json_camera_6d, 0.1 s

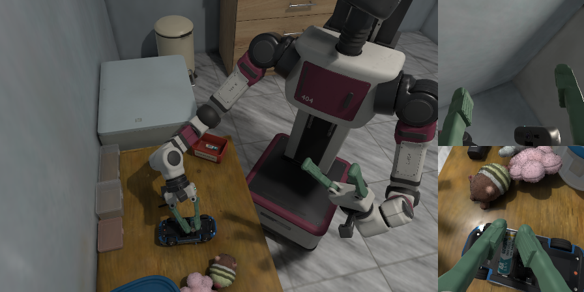R -79 236 871, 31 95 9, -95 31 8, 13. L 230 47 618, -63 -64 -44, 53 6 -84, 100. Camera 909, 3 -65 -76
{"right": {"position": [-0.079, 0.236, 0.871], "rotation": [-0.044, 0.109, -0.993, -0.949, 0.306, 0.076], "gripper": 0.013}, "left": {"position": [0.230, 0.047, 0.618], "rotation": [-0.564, 0.768, -0.303, 0.532, 0.057, -0.845], "gripper": 0.100}}

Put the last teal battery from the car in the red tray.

{"right": {"position": [-0.074, 0.213, 0.875], "rotation": [0.028, 0.106, -0.994, -0.953, 0.302, 0.006], "gripper": 0.011}, "left": {"position": [0.230, 0.047, 0.619], "rotation": [-0.564, 0.768, -0.303, 0.532, 0.057, -0.845], "gripper": 0.100}}
